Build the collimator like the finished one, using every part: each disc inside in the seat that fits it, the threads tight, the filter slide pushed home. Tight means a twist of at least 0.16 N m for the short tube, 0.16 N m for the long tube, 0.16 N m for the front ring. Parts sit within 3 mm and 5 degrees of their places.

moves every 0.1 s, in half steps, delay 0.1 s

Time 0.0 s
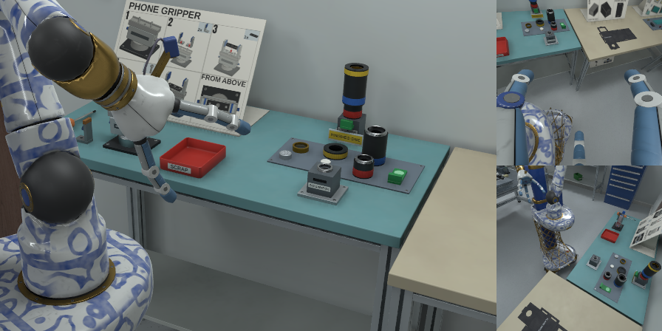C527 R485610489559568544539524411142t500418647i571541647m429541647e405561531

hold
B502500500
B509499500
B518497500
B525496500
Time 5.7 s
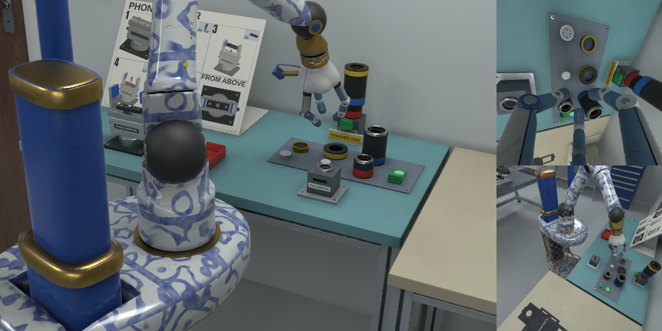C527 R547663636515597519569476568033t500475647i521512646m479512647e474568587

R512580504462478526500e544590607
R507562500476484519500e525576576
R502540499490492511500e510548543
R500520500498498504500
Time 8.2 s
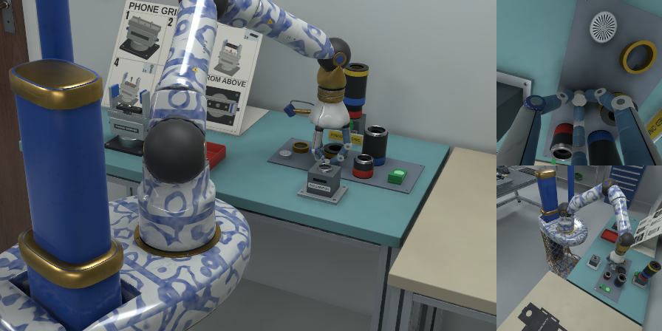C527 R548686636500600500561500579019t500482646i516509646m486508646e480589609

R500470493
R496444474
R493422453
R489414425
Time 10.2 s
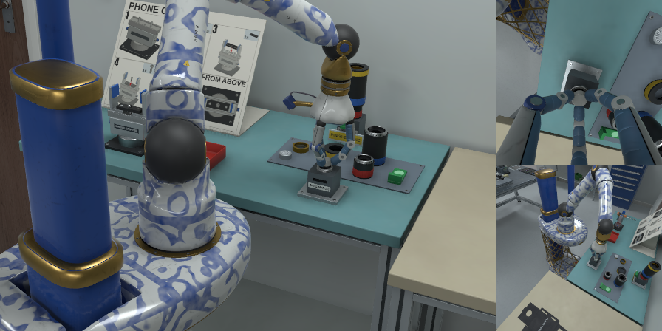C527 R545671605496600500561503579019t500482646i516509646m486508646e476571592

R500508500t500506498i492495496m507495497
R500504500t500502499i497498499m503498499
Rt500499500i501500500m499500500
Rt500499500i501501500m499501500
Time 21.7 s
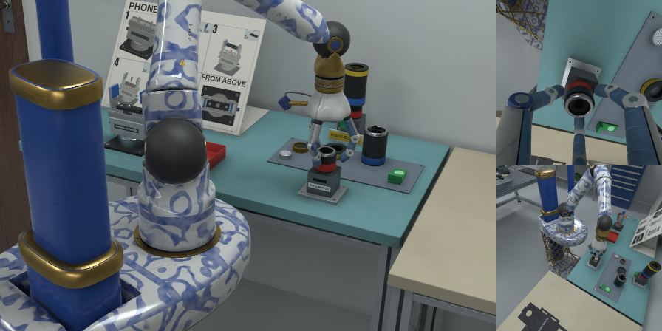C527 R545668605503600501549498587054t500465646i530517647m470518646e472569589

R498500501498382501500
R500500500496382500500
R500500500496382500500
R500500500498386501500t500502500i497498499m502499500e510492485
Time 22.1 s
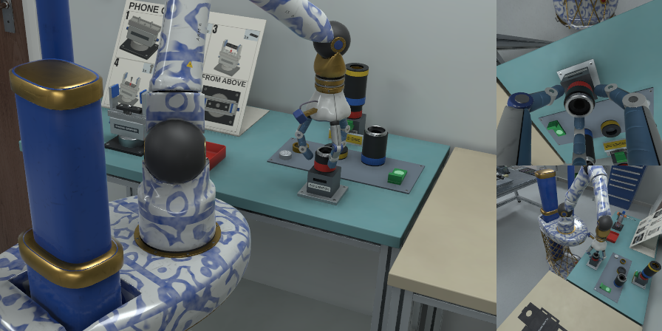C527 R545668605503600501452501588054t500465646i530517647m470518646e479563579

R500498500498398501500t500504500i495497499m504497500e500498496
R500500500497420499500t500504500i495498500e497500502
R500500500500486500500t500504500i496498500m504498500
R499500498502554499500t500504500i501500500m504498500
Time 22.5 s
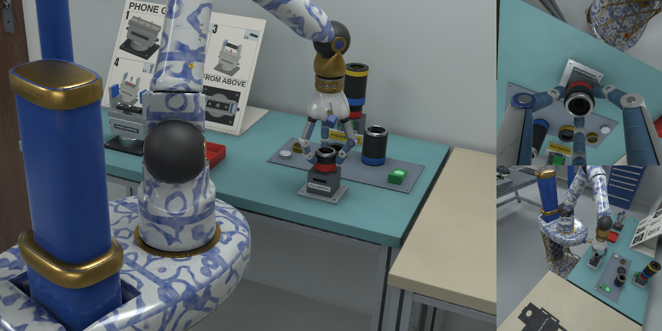C527 R545668605503600501416502554045t500470646i526515647m474515646e479563579

R500500500502594499500t500504500m504498500
R500500500503612501500t500501500i498499500m501499500
R500500500503618501500t500504499i492496498m506496498
R500500500502618499500t500508497i487493496m510493496
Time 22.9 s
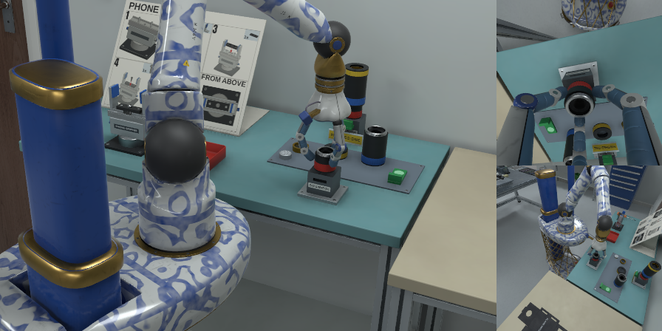C527 R545668605503600501480500598043t500471647i526514646m475515647e474568587

R500500500503618498500t500511496i485493495m513491494
R500500500504618500500e480526533
R500498500504618500500
R500498500503618501500i487494495
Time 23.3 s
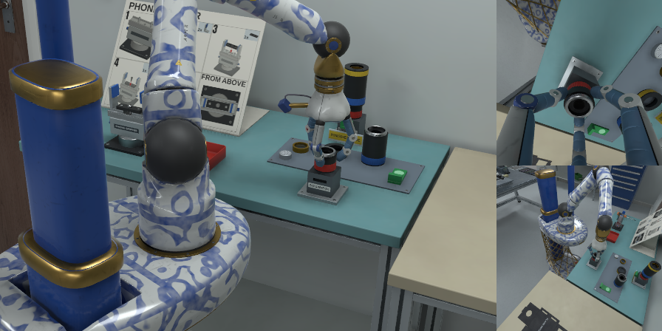C527 R544668605503600501555497583040t500472646i525513646m476514646e469572594

R500498500503616501500
R500498500503618501500
R500498500503618498500
R500498500503618498500
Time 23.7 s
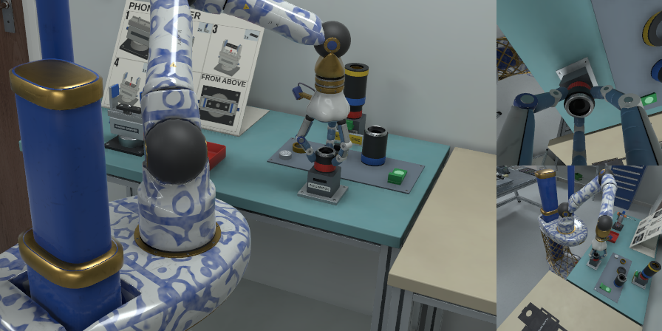C527 R544668605503600501600497498040t500472646i525514646m475514646e465584605

R500498500504618500500e491552538
R502498499503618501500
R500498500502618499500
R500498500503618498500
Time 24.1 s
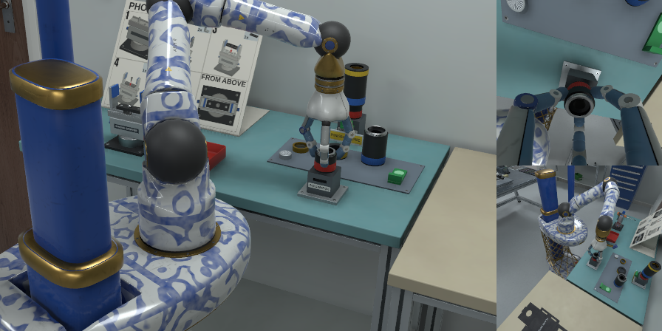C527 R544669605503600501562499421040t500472646i525514646m475514646e463595613

R500498500504618500500e499548526
R500498500503620501500
R500498500503620501500
R500498500503616498500t500507498i489495496m509493496e501520509
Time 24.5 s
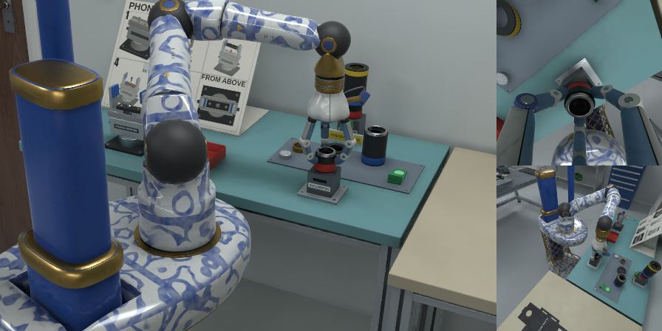C527 R545669605502600501476502403040t500472646i525514647m476514646e463605618

R500498500502604499500t500502499i496498499m503498499e499496498
R500498500502586499500t500499500i501500500m499500500
R500498500502550499500t500499500i501501500m499501500
Rt500498500i501501500m498501500
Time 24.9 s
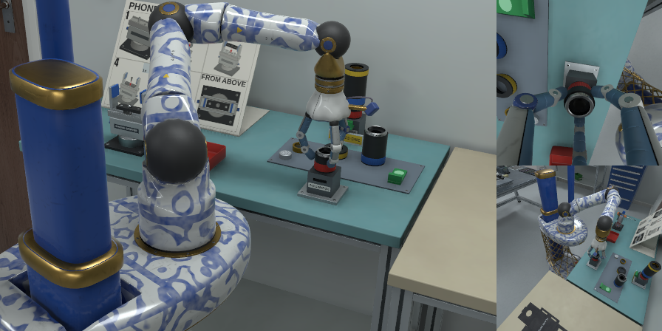C527 R545668605503600501426503433043t500471646i527514647m475515646e463605618

R499500498500502500500t500498500i501502500m498501500
Rt500495500i503503500m496502500
R500500500
R500500500500484500500
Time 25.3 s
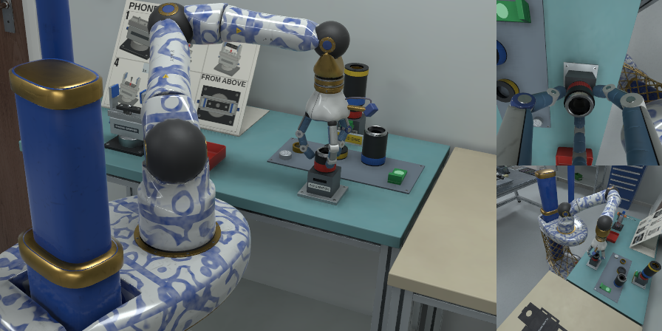C527 R544668605503600501424503435051t500467646i530517647m471517646e463605618

R500500500498450501500
R500500500498418501500m499500500
R502498499497396499500e500462481
R500498500497386499500
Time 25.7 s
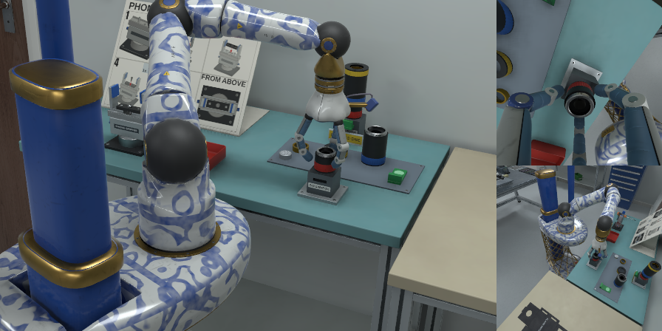C527 R544669605503600501459502409053t500466646i531517647m470517646e463601616

R500500500497382499500
R499500498497382499500e504454472
R499498498496382500500
R500498500496382500500
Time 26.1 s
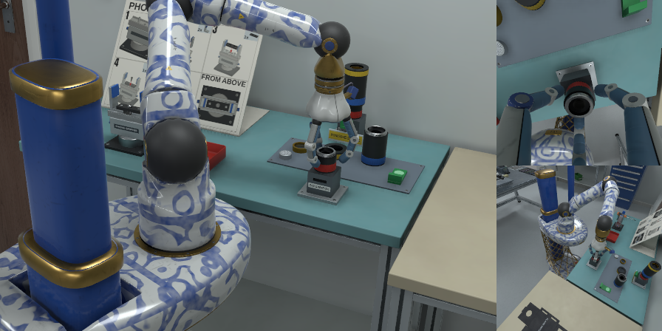C527 R545669605503600501545500411054t500465646i531517647m470517646e463591611

R500500500497382499500
R500500500497382499500e512456462
R500498500497382502500
R502498499497382502500
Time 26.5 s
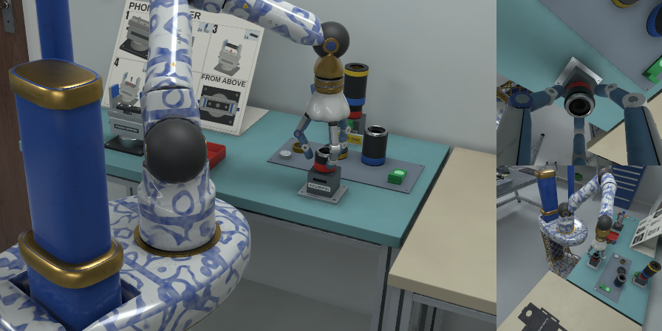C527 R544669605503600501598497480054t500465646i531517647m470517646e466581602

R502500499497382499500
R500500500497382499500
R500498500497384499500
R500498500498384501500
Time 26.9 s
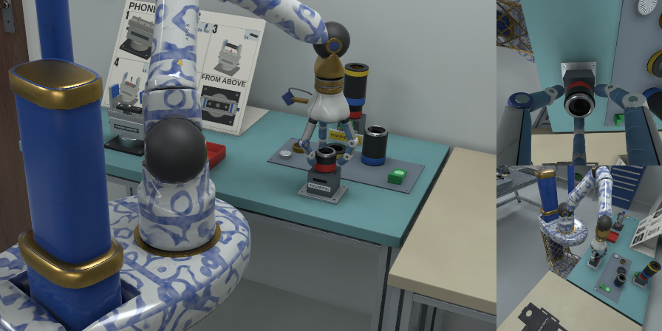C527 R545669605503600501569497572054t500465646i531517647m470517646e472569590

R500500500496382500500
R500500500496382500500
R500500500496382500500
R500500500498382501500
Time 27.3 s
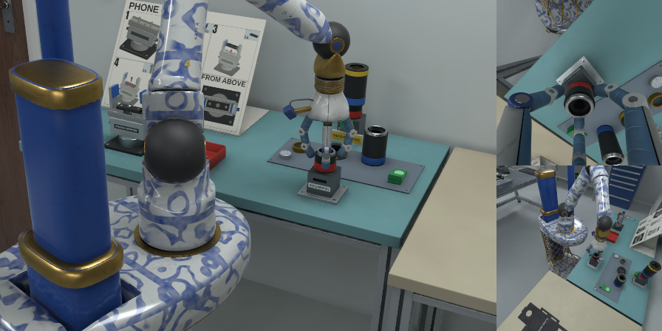C527 R545669605503600501497499600054t500465646i531517647m470517646e476565583

R500498500498384501500e513492478
R500498500497388499500t500505500i494497499m504498500e503498493
R498500501497402499500e498500501
R500500500498444501500m504498500
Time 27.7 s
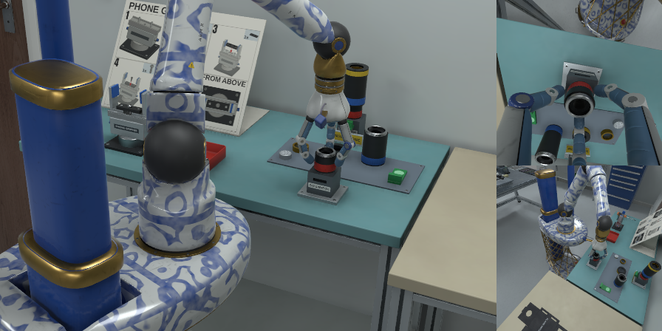C527 R544668605503600501418502557047t500469646i527516647m472516646e479563578

R500500500500516500500t500504500i496498500m504498500
R500500500502574499500t500505500i501500500m504498500
R500500500502602499500t500502500m499500500
R500500500503614501500t500503498i494497498m504497498
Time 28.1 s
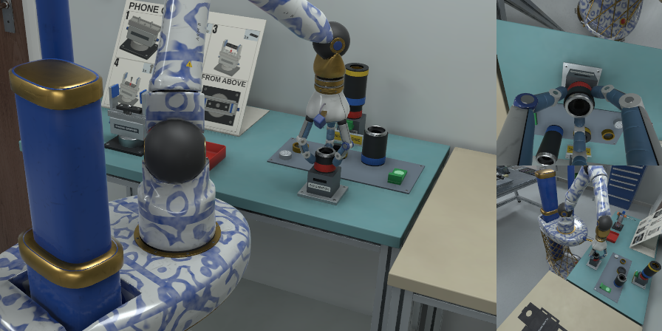C527 R545669605503600501446501584043t500472647i527515647m475515647e476565583

R498500501503618501500t500507497i487494496m509494496
R500500500503618501500t500511496i484492494m514492495
R500500500503618498500
R500498500503618498500m513492495e480528533
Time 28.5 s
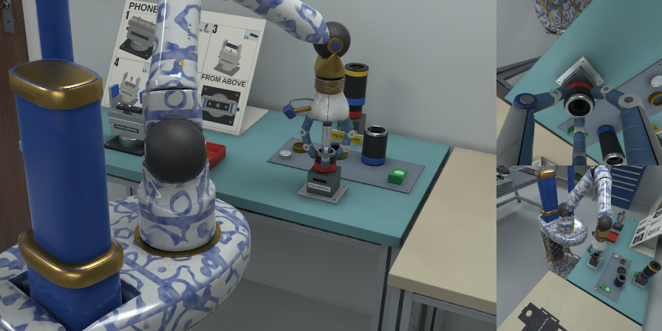C527 R544669605503600501532498595040t500472646i525513646m476515646e470572593

R500498500503618501500
R502500499503618501500i487494495
R500498500503618498500
R500498500503618498500
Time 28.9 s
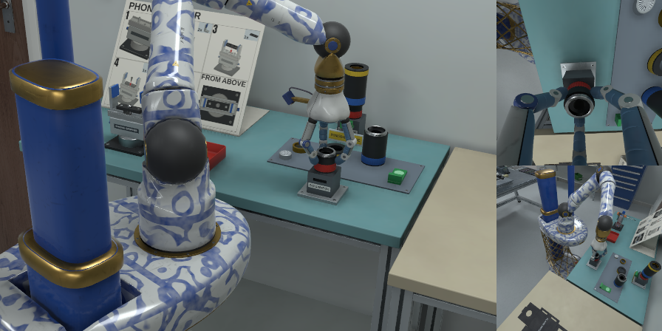C527 R544669605503600501594497534040t500472646i524514646m475515646e466580601

R502500499504618500500
R500500500504618500500
R500498500504618500500e489550537
R500498500503618501500
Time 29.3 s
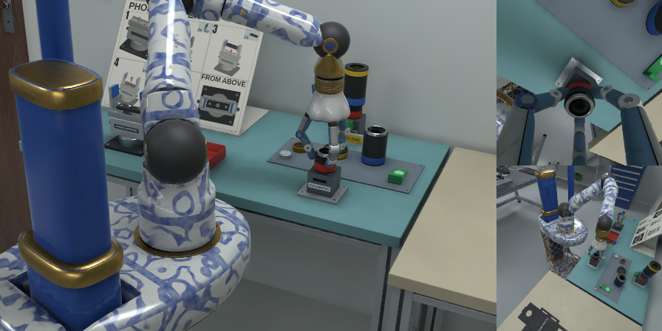C527 R544669605503600501585498447040t500472646i525514646m476515646e464590610

R500500500502618499500
R502498499503618498500
R500498500504618500500e499548526
R500500500503618501500
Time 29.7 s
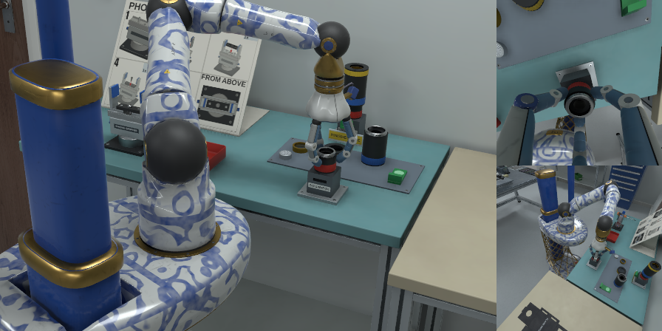C527 R544669605503600501512501401040t500472646i525514646m476515646e463600616

R500500500502618499500i485494494m512491495
R500498500503612498500t500505498i492497497m507495497e500518507
R500498500504600500500t500501500i499500500m501500500e500492496
R500500500502558499500t500499500i501500500m499500500
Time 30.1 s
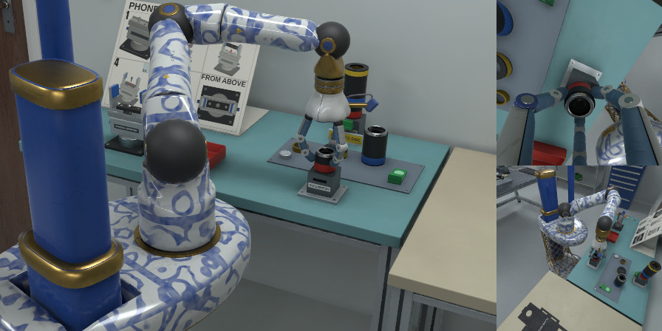C527 R545669605503600502435503424042t500472646i525514647m475516646e463604618

R500500500498486501500t500498500i501501500m499501500
R500500500497426499500t500498500i502501500m498501500
R501498497497396499500t500497500i502501500m498501500
R499498498497386499500t500496500i504502500m496502500
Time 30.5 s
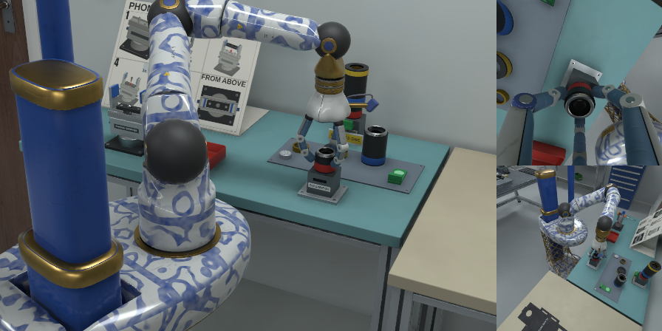C527 R545669605503600501470502405046t500469646i527515647m473517646e463598615

R500500500497382499500t500496500i503502500m497501500e503454475
R500500500497382499500
R500500500496382500500m499500500
R500498500496382500500
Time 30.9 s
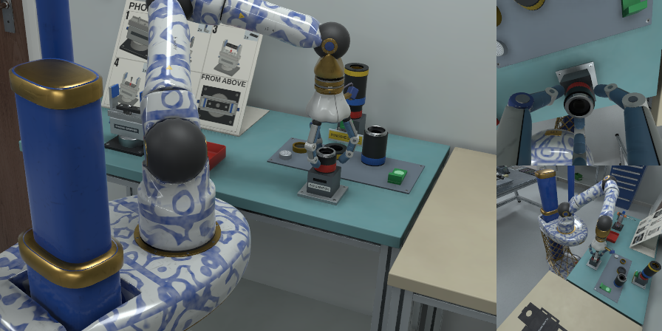C527 R545669605503600501555499417053t500466646i530517647m470518646e464588608

R500498500498382501500e511456463
R500500500498382501500
R500500500497382499500
R500498500497382499500
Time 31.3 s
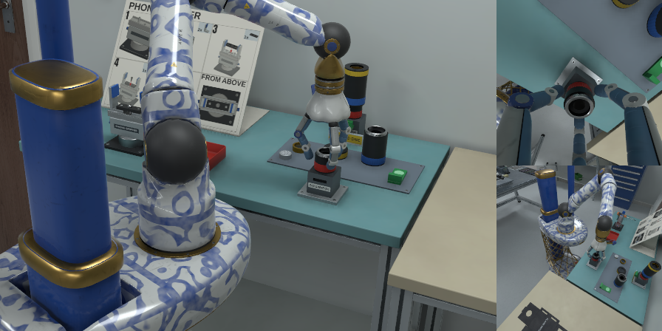C527 R545669605503600501600497492053t500465646i530517647m470517646e467578599

R500498500496382500500e518466464
R500500500496382500500
R500500500497382499500
R501498497498382501500
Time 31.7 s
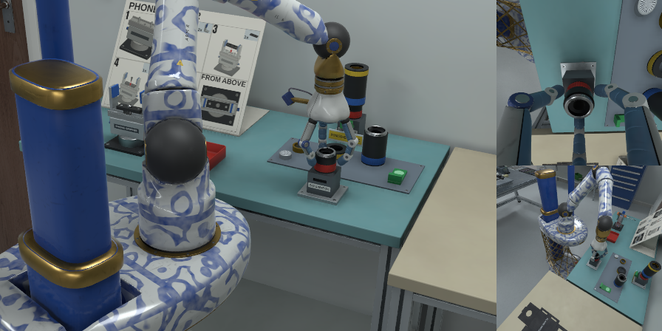C527 R544669605503600501569497572053t500465646i530517647m470517646e472570590

R502498499496382500500
R501500502496384500500
R498500501498384501500
R500500500498382501500
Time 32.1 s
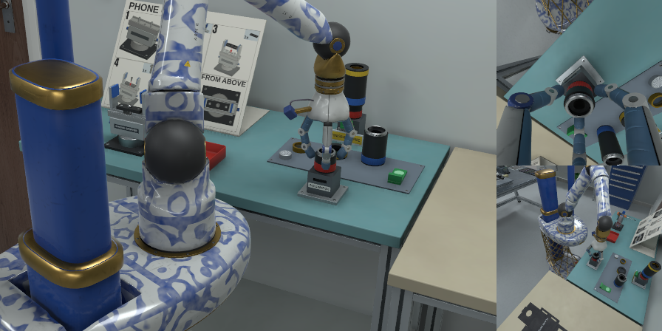C527 R545669605503600501498499600053t500465646i530517647m470517646e476565583

R500500500497382499500e510492485
R500500500497388499500t500505500i495497500m504498500e502498496
R498500501497402499500e500500500
R500498500498428501500t500505500i495497500m504498500
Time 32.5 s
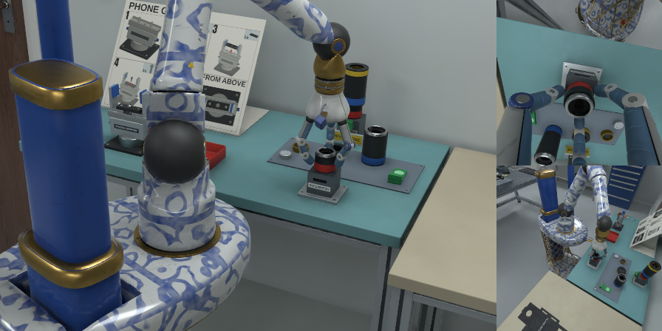C527 R545669605503600501418502557047t500469646i527515647m472516646e479563579

R500498500498464501500t500505500i495497500m504497500
Rt500500501i499500499m504497500
R500500500t500499500m501499500
Rt500504498i493496497m504498498
R500500500500522500500t500510497i487493496m510494496
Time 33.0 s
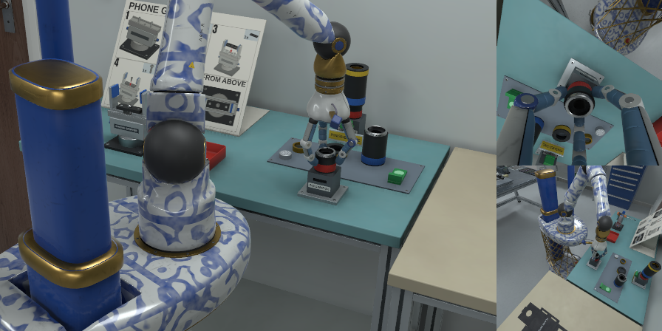C527 R545669605503600501410502543044t500470647i526515647m475515647e479563578

R500500500502562499500t500514495i482490493m516491493
R500500500502594499500i482490493m516490493
R500500500502606499500
R500500500504606500500
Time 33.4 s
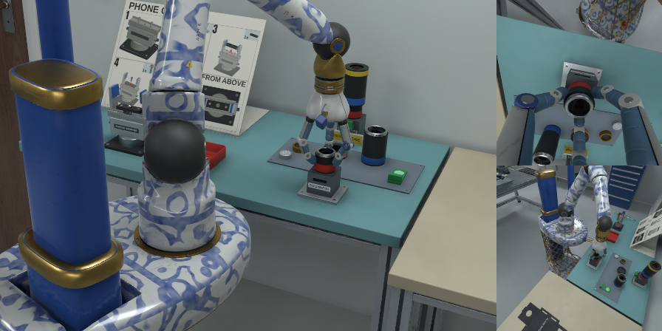C527 R545669605503600501443501582040t500472646i525514646m476514646e475566584

R500500500504606500500
R500498500503606501500
R500498500502606499500
R500500500502606499500
